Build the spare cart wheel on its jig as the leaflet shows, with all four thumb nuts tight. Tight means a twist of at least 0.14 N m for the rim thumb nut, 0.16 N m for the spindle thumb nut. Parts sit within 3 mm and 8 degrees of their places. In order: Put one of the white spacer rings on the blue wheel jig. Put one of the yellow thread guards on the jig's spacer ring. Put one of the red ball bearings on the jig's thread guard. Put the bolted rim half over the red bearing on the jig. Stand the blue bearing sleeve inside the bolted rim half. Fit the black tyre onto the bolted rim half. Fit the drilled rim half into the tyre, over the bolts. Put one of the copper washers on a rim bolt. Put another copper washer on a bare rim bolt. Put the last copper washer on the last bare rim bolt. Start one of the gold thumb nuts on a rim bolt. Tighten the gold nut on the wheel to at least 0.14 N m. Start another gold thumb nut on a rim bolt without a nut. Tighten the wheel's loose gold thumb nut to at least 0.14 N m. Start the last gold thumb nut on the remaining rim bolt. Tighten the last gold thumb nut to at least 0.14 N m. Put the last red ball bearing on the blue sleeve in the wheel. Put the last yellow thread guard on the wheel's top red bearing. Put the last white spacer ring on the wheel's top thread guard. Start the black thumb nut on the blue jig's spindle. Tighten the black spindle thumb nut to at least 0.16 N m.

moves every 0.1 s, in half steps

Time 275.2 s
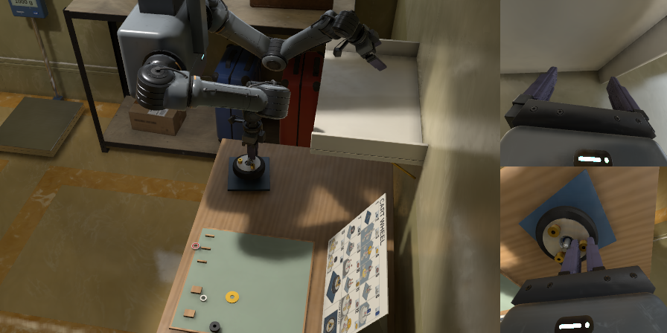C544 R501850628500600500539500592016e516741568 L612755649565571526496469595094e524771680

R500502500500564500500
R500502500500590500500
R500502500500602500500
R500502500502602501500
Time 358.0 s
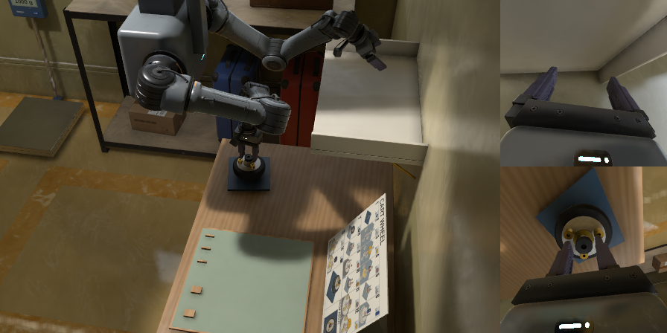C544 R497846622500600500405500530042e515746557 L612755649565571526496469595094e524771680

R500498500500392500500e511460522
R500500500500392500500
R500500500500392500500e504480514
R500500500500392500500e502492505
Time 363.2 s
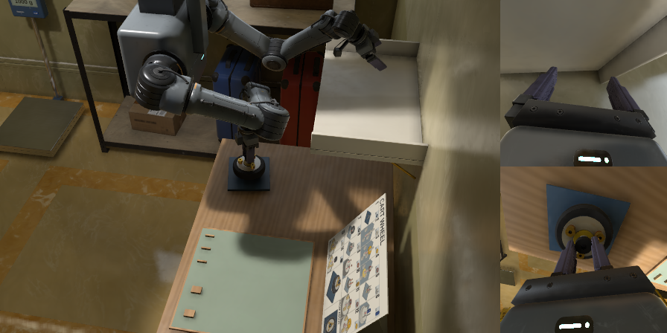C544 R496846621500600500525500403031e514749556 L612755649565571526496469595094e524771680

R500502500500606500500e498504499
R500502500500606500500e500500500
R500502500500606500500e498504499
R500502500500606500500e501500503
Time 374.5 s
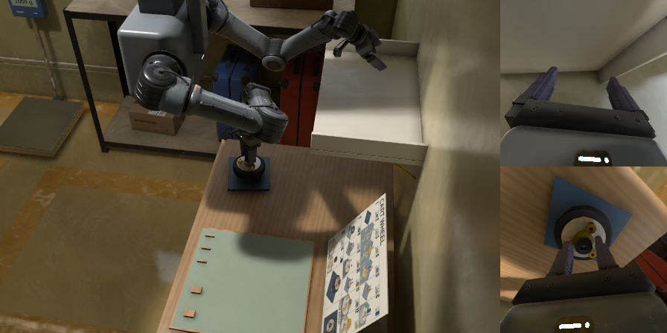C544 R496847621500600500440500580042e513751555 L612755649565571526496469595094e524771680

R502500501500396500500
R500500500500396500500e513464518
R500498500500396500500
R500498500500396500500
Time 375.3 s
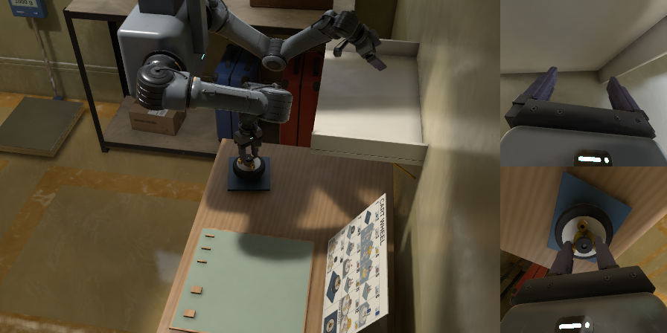C544 R497847622500600500416500446042e517740561 L612755649565571526496469595094e524771680

R498500499500394500500e499504497
R500500500500394500500
R500500500500396500500e500498500
R502500501500396500500e500502496
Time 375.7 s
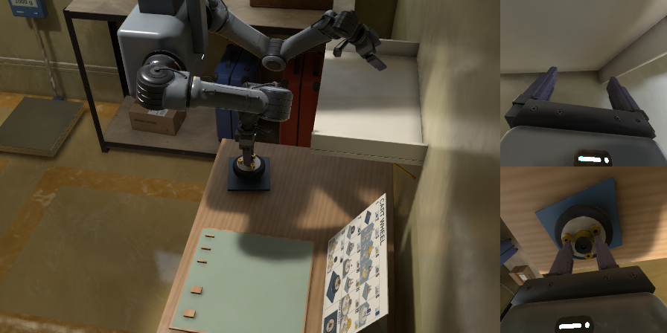C544 R496847622500600500491500400042e517739562 L612755649565571526496469595094e524771680

R500500500500396500500e499504497
R500500500500396500500e499504497
R500500500500396500500e500500500
R500500500500398500500e499504497
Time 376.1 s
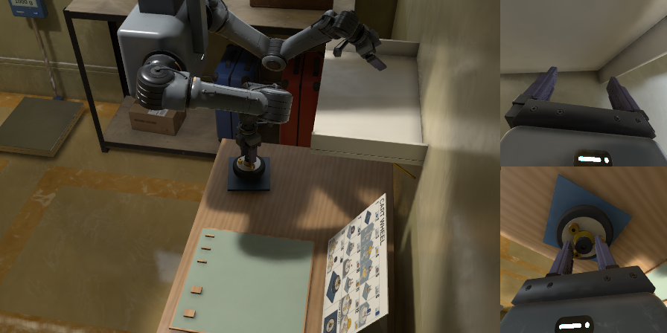C544 R497847622500600500565500424042e517740561 L612755649565571526496469595094e524771680

R500500500500408500500
R500500500500432500500
R500500500500466500500
R500500500500490500500
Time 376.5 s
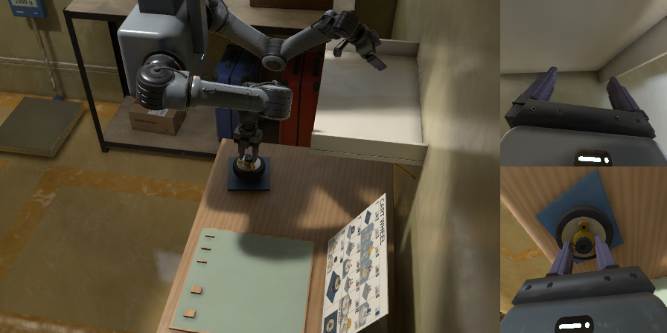C544 R497847622500600500594500465042e517738563 L612755649565571526496469595094e524771680

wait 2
R500500500500502500460
R500500500500500500460
R500500500500500500460
hold
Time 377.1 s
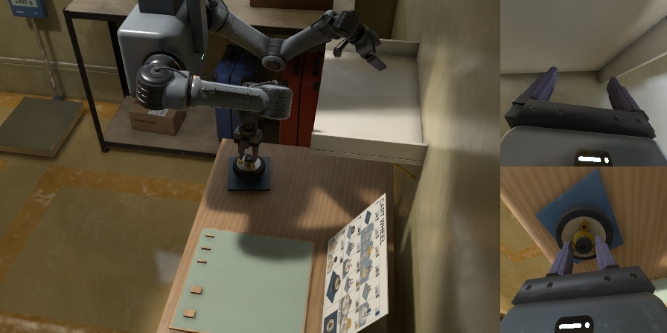C544 R496847621500600500594500466042e517738563 L612755649565571526496469595094e524771680

hold
R500500500500500500466
hold
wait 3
R500500500500506500500
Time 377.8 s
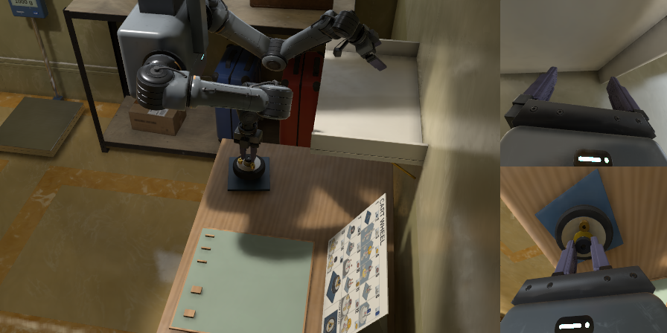C544 R497847621500600500594500465029e517738563 L612755649565571526496469595094e524771680

R500502500500522500500
R500502500500546500500
R500502500500576500500
R500502500500598500500
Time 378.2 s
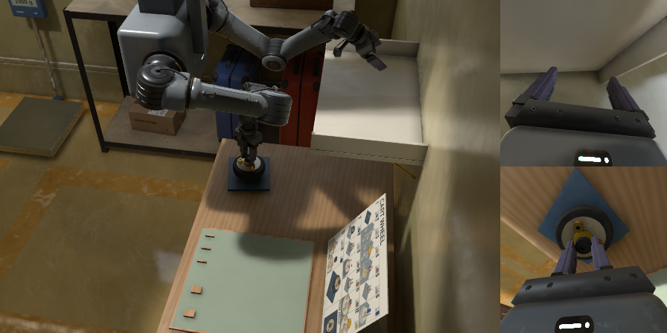C544 R497847621500600500572500430031e516741561 L612755649565571526496469595094e524771680

R500502500500608500500
R500502500500610500500
R500502500500610500500
R500502500500604500500e495514493
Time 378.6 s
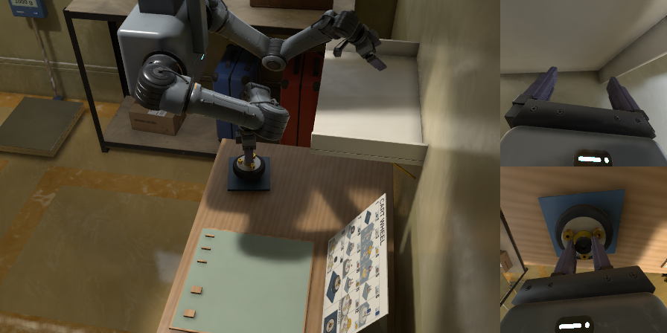C544 R497847621500600500509500400031e513750556 L612755649565571526496469595094e524771680

R500502500500594500500e499504497
R500502500500572500500
R498502499500538500500
R500502500500512500500
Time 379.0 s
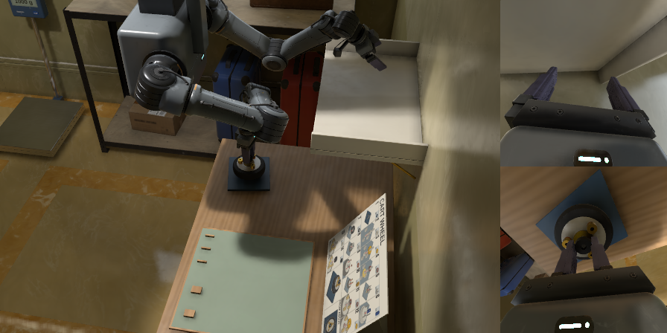C544 R496847621500600500458500409029e513751555 L612755649565571526496469595094e524771680

R500502500500502500500
hold
R500500500500508500500
R500500500500528500500e503494504
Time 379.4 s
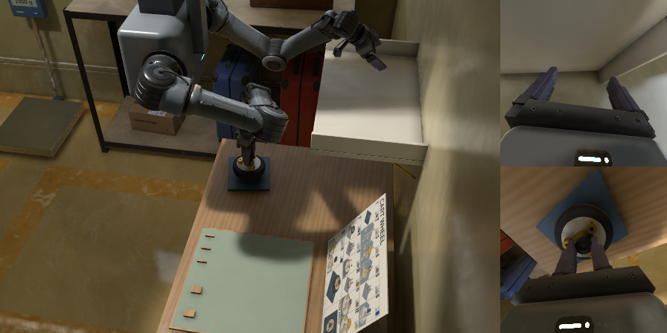C544 R497847621500600500454500411029e513752555 L612755649565571526496469595094e524771680

R500500500500546500500e505486507
R500500500500556500500
R503500499500560500500e497506496
R500500500500558500500e503494504
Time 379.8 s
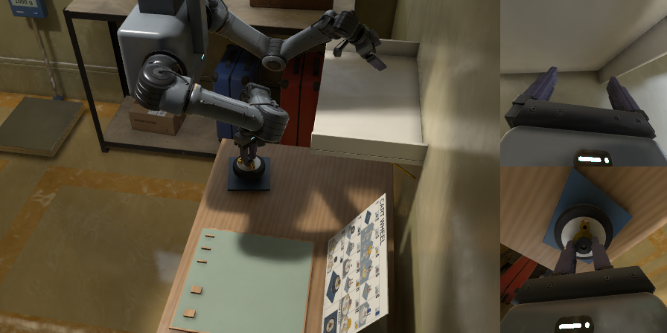C544 R497847621500600500422500438031e513751555 L612755649565571526496469595094e524771680

R500500500500554500500
R500500500500550500500
R500500500500538500500e497506496
R500502500500520500500
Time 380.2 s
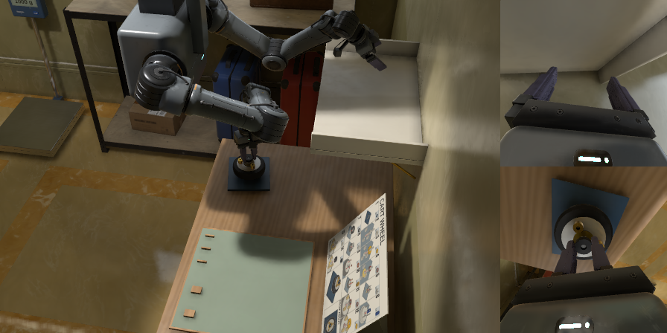C544 R497847621500600500406500465030e513751555 L612755649565571526496469595094e524771680

hold
hold
R500500500500498500540
hold
hold
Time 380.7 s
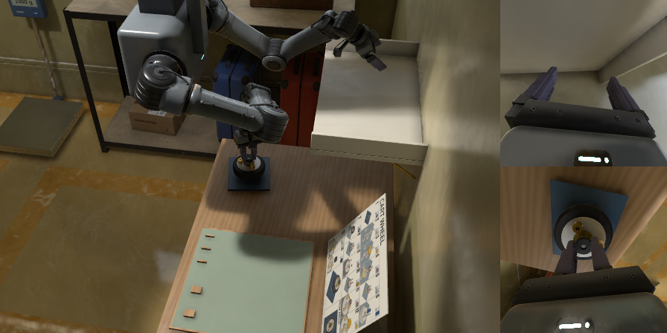C544 R497847621500600500406500467029e513751555 L612755649565571526496469595094e524771680

hold
hold
hold
hold
hold
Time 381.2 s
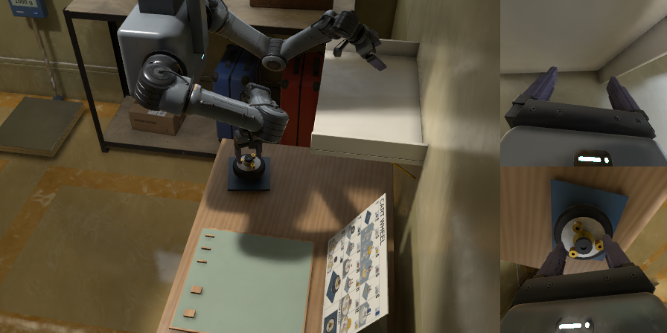C544 R497847621500600500406500466069e513751555 L612755649565571526496469595094e524771680

R500494500
R500476500e512470507
R500452504e522438518
R496426516e525414529
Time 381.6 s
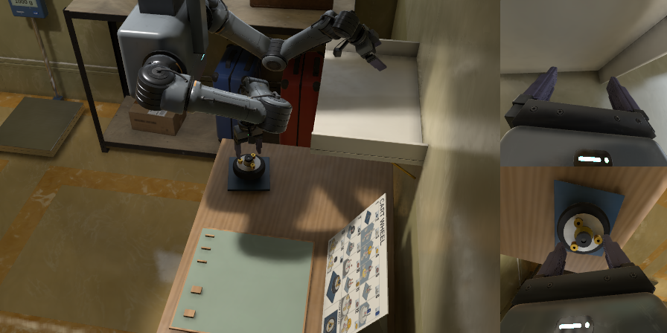C544 R496839622500600500406500466069e516744557 L612755648565571526496469595094e524771680

R491412525e521404536
R489414526e512418536
R490428524e506438526
R493450517e502450522
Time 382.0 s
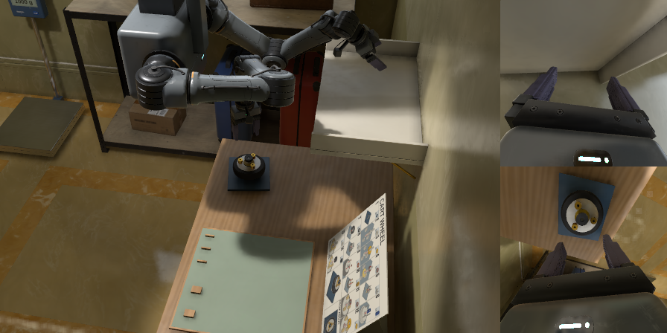C544 R495823627500600500406500466069e519726564 L612755649565571526496469595094e524771680

R497472510e500454521
R499490506
R499498502
hold
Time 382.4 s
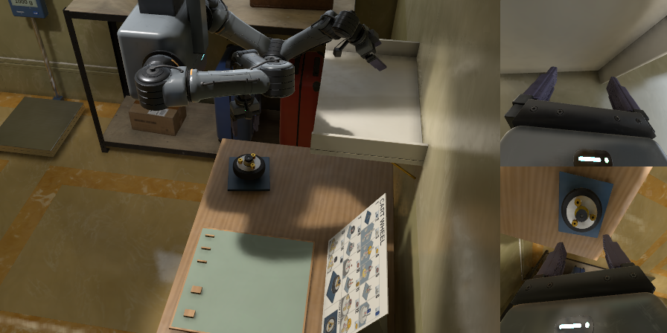C544 R494820629500600500406500466069e519721567 L612755649565571526496469595094e524771680

hold
hold
hold
hold
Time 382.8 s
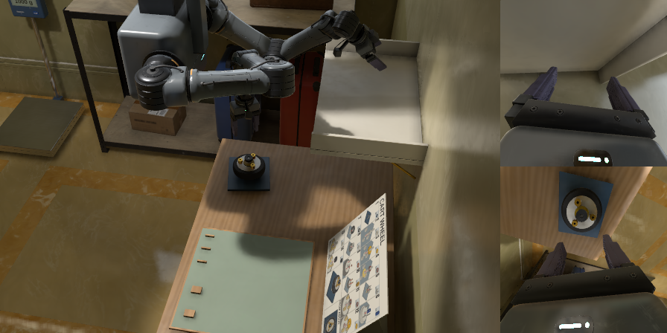C544 R494820629500600500406500466069e519721567 L612755649565571526496469595094e524771680

hold
hold
hold
hold
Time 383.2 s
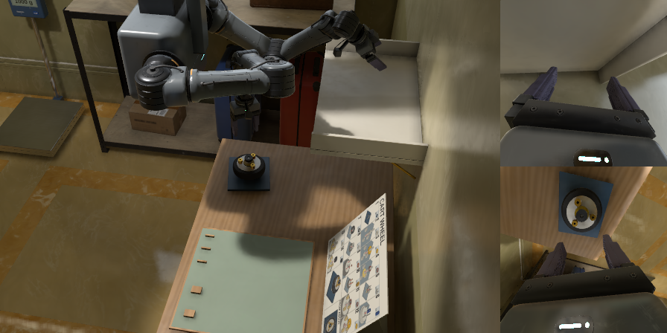C544 R494820629500600500406500466069e519721567 L612755649565571526496469595094e524771680

done
